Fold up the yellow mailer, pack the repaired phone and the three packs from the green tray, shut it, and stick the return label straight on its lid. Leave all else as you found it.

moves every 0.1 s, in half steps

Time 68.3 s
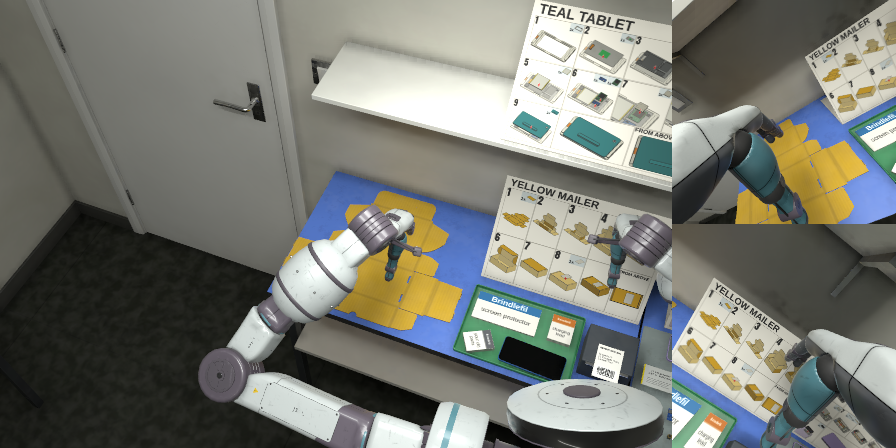C553 R648856485500600500535500594119t521487652i530630654m506630655e722865412 L522863499500600500465500406119t521514652i530370654m506370654e428862420

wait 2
B500502500
B499505500
B498507500
B498510500
B498512500
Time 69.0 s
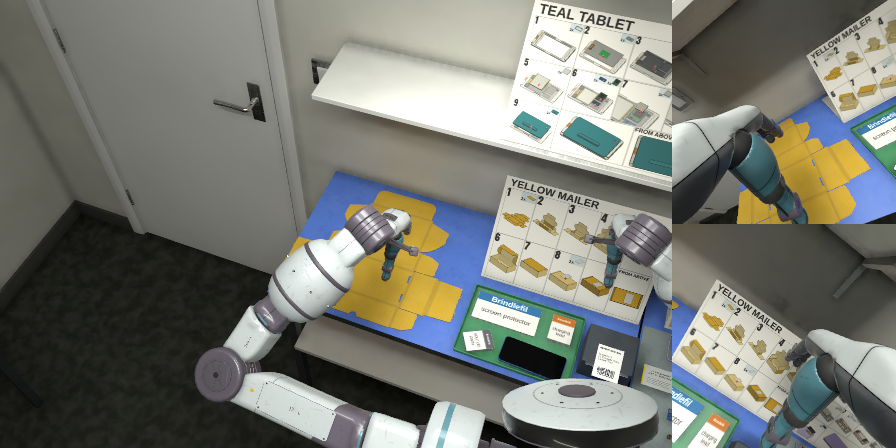C553 R646856486500600500535500594119t521487652i530630654m506630655e719865412 L520863499500600500465500406119t521514652i530370654m506370654e425862420

B498514500
B497516500
B496519500
B496521500
B496523500
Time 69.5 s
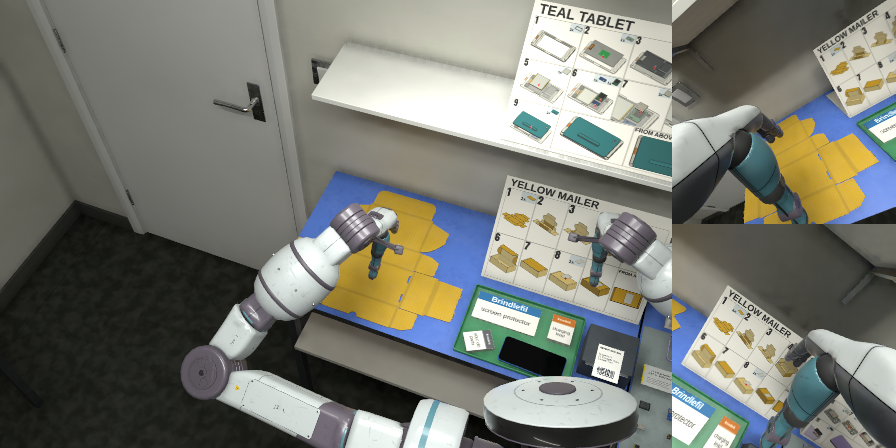C553 R637856487500600500535500594119t521487652i530630654m506630655e711865414 L511863501500600500465500406119t521514652i530370654m506370654e416862421

B495525501
B495527501
B494529500
B494530500
B494532500
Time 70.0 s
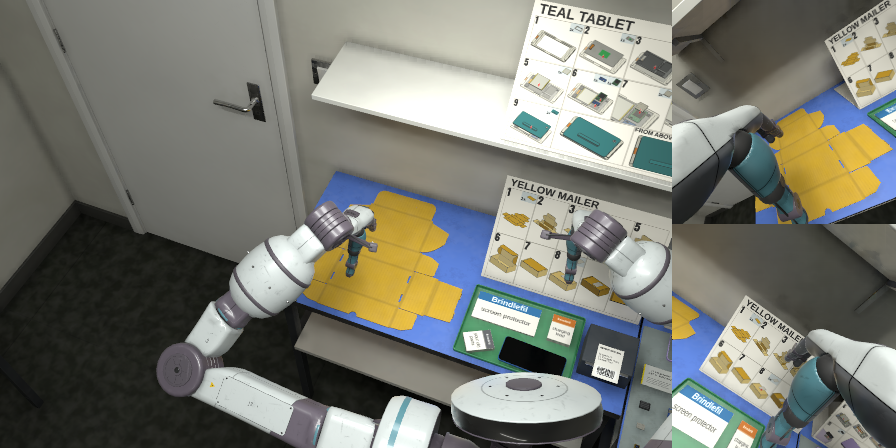C553 R623856489500600500534500594119t521487652i530630654m506630655e697865416 L497863503500600500466500406119t521514652i530370654m506370654e403862424

B494534501
B493536500
B493537500
B493538500
B493539500
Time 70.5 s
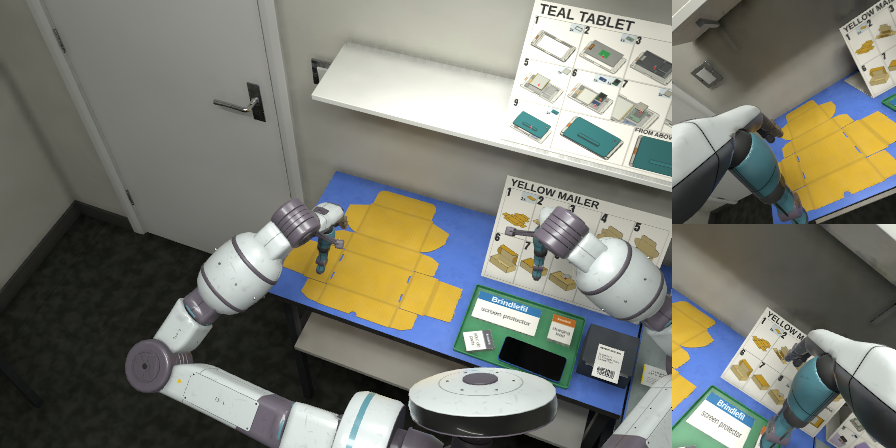C553 R605856493500600500534500594119t521487652i530630654m506630655e679865419 L479863506500600500466500406119t521514652i530370654m506370654e385862426

B492540500
B492541500
B492542501
B492543501
B492543501
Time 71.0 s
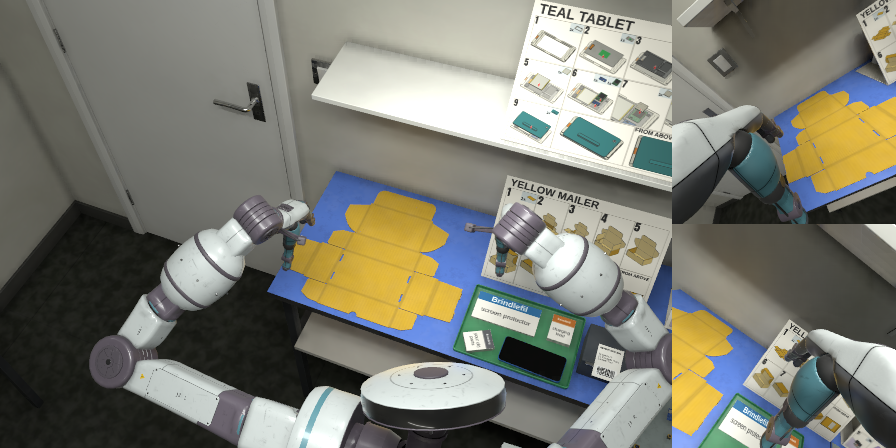C553 R584856496500600500534500594119t521487652i530630654m506630655e658865423 L458863509500600500466500406119t521514652i530370654m506370654e364862430

B491544500
B491544500
B491544500
B492544500
B492544500
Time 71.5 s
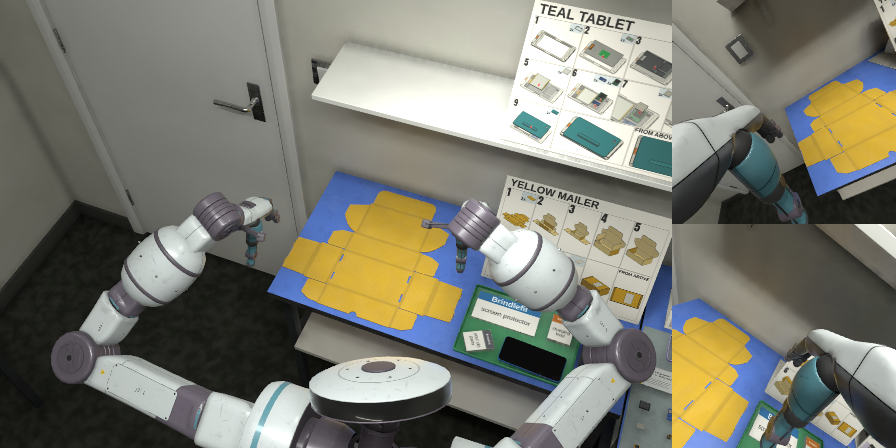C553 R562856499500600500534500594119t521487652i530630654m506630655e636865426 L436863513500600500466500406119t521514652i530370654m506370654e341862433

B492544500
B492543501
B492543501
B492542501
B492542500
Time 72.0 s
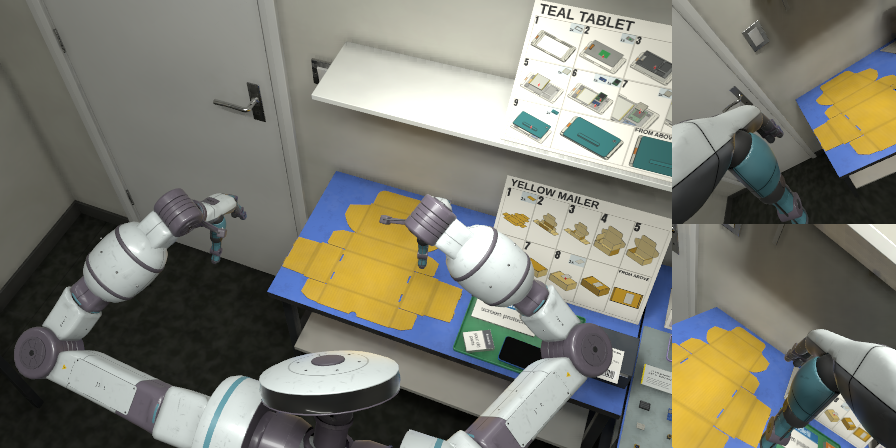C553 R540856503500600500534500594119t521487652i530630654m506630655e614865430 L414863516500600500466500406119t521514652i530370654m506370654e320862436

B492541500
B492540500
B493538500
B493537500
B493536500
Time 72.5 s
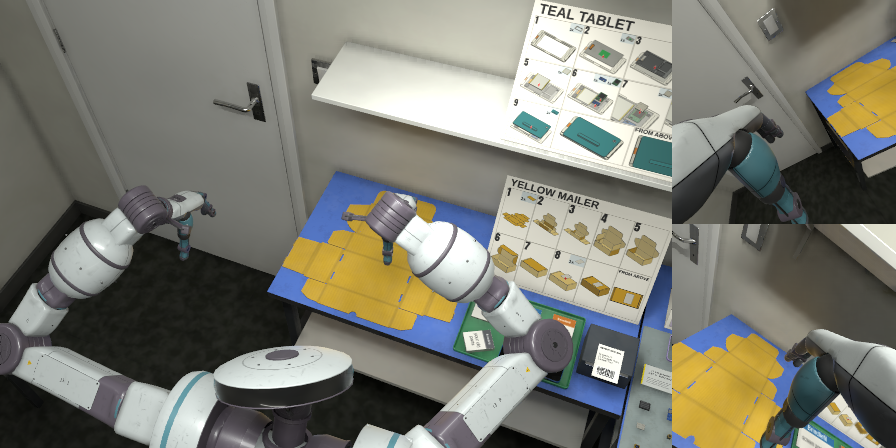C553 R520856506500600500534500594119t521487652i530630654m506630655e594865434 L394863520500600500466500406119t521514652i530370654m506370654e300862440

B493534501
B494533501
B494531501
B494530500
B495527500
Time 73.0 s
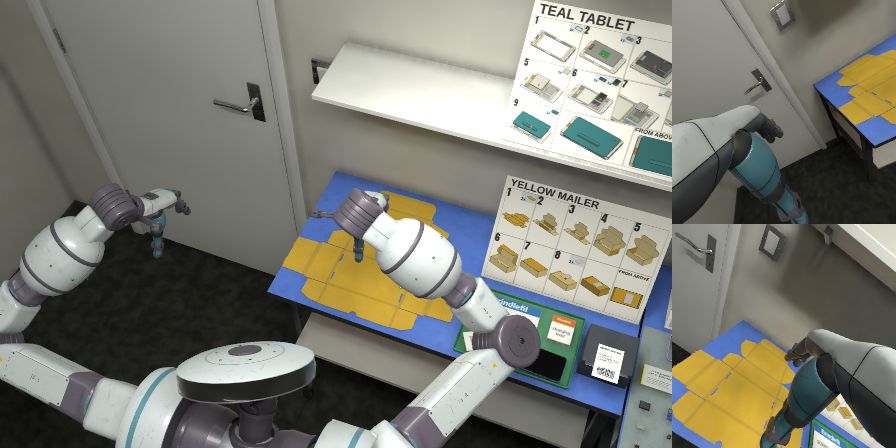C553 R503856509500600500534500594119t521487652i530630654m506630655e577865436 L377863522500600500466500406119t521514652i530370654m506370654e283862442

B495525500
B496523500
B496522500
B497520500
B497517500
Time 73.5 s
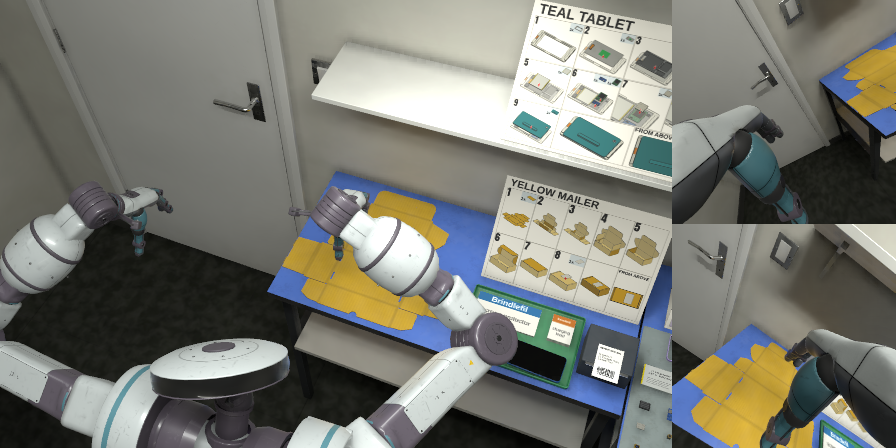C553 R492856511500600500534500594119t521487652i530630654m506630655e566865438 L366863524500600500466500406119t521514652i530370654m506370654e271862444

B497515500
B497512500
B498510500
B499508500
B499506500
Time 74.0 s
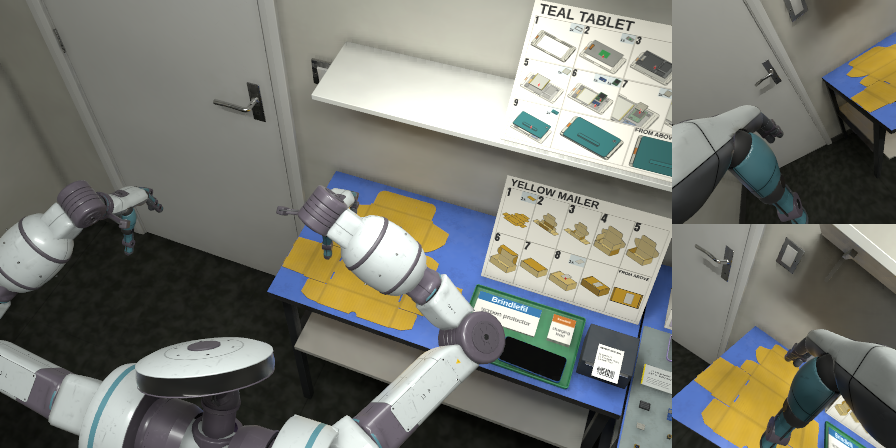C553 R485856512500600500534500594119t521487652i530630654m506630655e560865439 L359863525500600500466500406119t521514652i530370654m506370654e266862445

hold
hold
hold
hold
hold
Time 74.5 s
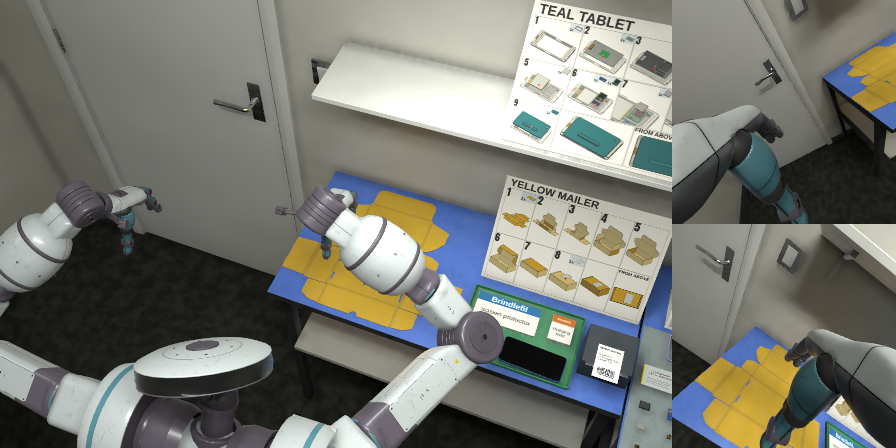C553 R485856512500600500534500594119t521487652i530630654m506630655e559865439 L359863525500600500466500406119t521514652i530370654m506370654e265862445

hold
hold
hold
R510516504500486500500t500501501i500499501m500498500e522498474 L531518495505512497500
R520532507500472500500t500505501i500495501m500495500e544496450 L559536491509524492500
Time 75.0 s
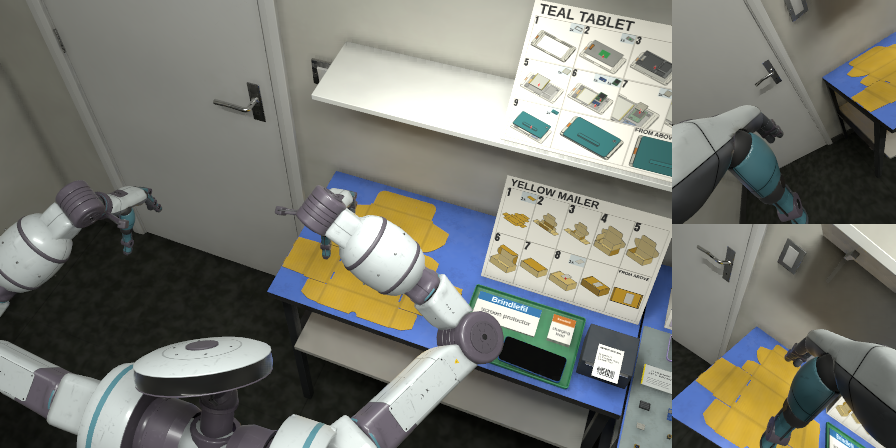C553 R485857512500600500531500595119t521487652i530629654m506630654e560865438 L360863525501600501464501407119t521514652i530370654m506370654e265864445

R527542508500464500500t500508501i500492501m500492500e553498437 L578550486512532489500
R527542508502464501500t500510501i500491500m500490500 L577550488513532488500
R525538508502464501500t500511500i500495498m500489500 L573550487513532488500
R526540510500464503500t500511500i500497498m500489500 L572550488513532488500
R526538510500464503500t500511500i500496499m500489500 L572546491512532489500
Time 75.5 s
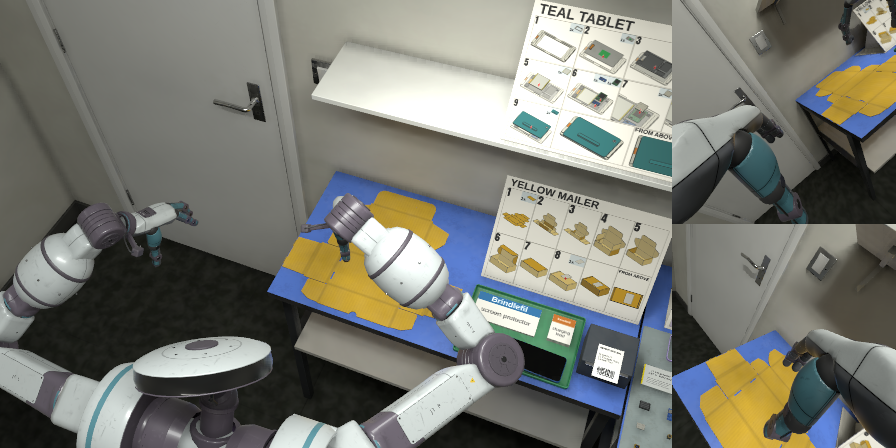C553 R491867515501600500500500600094t522502653i530616655m506615654e570869426 L380876522512599511441516421119t521514652i530370654m506370654e271885449

R527542508500464503500t500506500i500493500m500489500e523530459 L573548492512532489500
R526542507502464501500t500505500i500490500m500495500 L573548492513532488500
R526542507500464500500t500504500i500490500m500495500 L573550490513532488500
R525542508500464500500t500504500i500495500 L573548487513532488500e539574505
R526540510502464501500t500502500i500499500m500499500 L569542489512528489500
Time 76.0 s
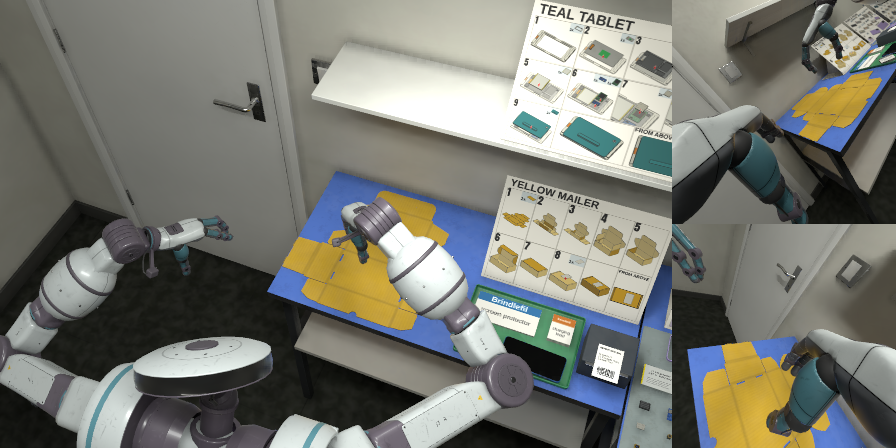C553 R498877516501600500469500595074t522510653i530604655m506605654e574876417 L399887520524595517424530443119t521514652i530370654m506370654e279902450

R527540508500464503500t500508500i500496500m500496500 L546528493507518492500
R527540508499464502500t500502500i500499500m500499500
R525540508500464500500t500505500i500496500m500498500 L501500498
R522540511500466500500t500498500i500501500m500501500 L498500499
R525540511500466500500
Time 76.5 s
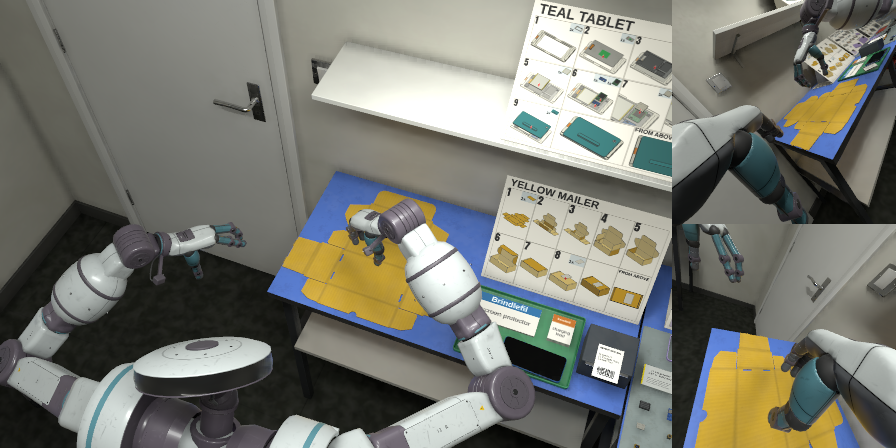C553 R504887519500600500441500581066t522515653i530602655m506603655e575882413 L405891519529594518420534450119t521514652i530370654m506370654e282907451

R525542511500464500500
R525542508500464500500
R525542508500464500500e495512503
R526542510500464500500
R528542511500464500500
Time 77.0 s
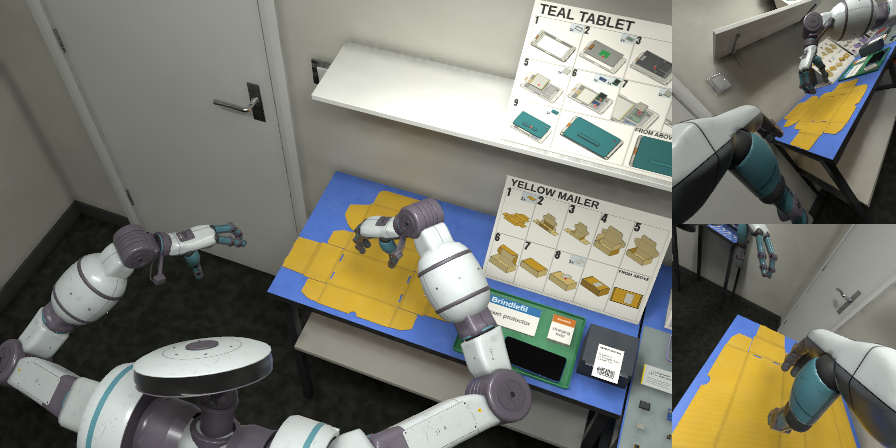C553 R511898521500600501419500558069t522513653i530603655m506603655e573887413 L405891519529594518420534450119t521514652i530370654m506370654e282907451

R526540510500464500500
R525538508498468499500
R514524505498480499500
hold
R500500500500498500500
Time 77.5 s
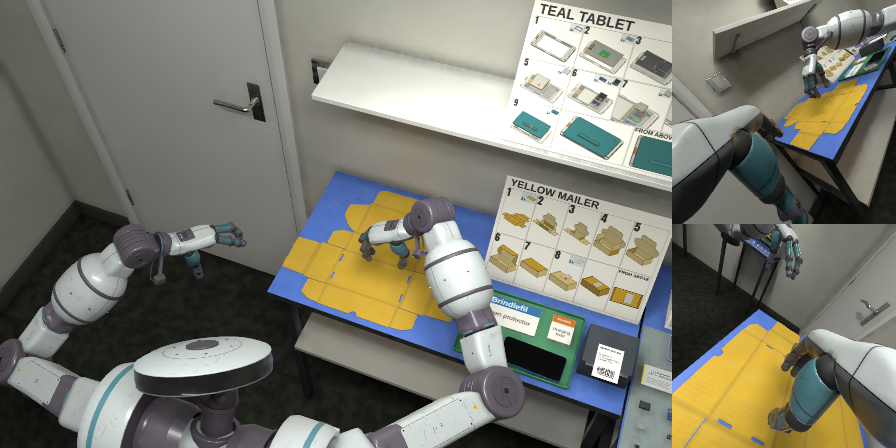C553 R515905523500600500408500539069t522513653i530603655m506603655e571889416 L405891519529594518420534450119t521514652i530370654m506370654e282907451

hold
hold
hold
R501516496
R501532493498502499500
R501544493
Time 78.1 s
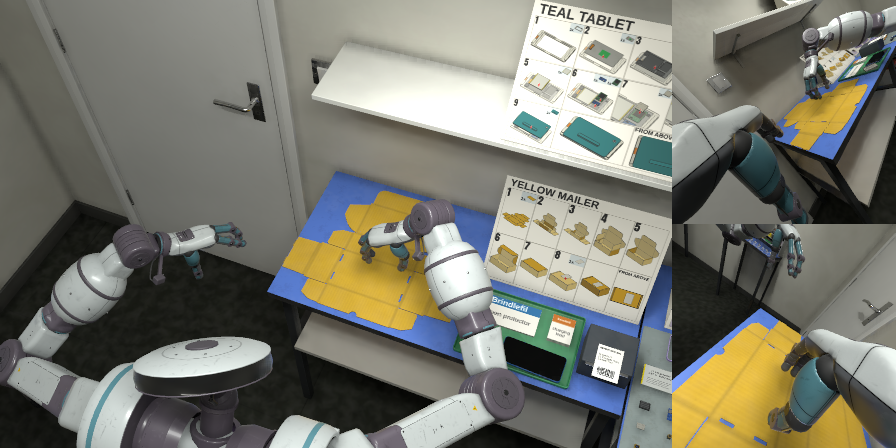C553 R515908522500600500408500539069t522513653i530603655m506603655e571891415 L405891519529594518420534450119t521514652i530370654m506370654e282907451

R501544496
R501544493
R501542493e505512483
R502530494
R501518498
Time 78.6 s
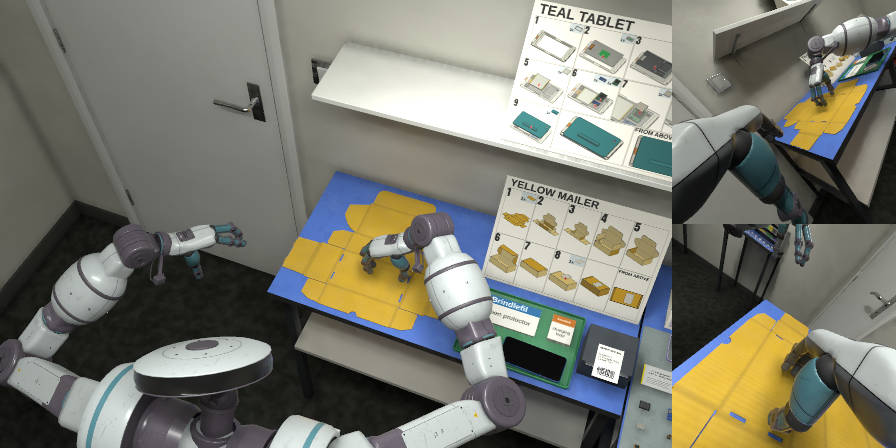C553 R516918521500600500408500540069t522513653i530603655m506603655e571894412 L405891519529594518420534450119t521514652i530370654m506370654e282907451

R500512500
R499510502
R498512499
R498510499
R498506499
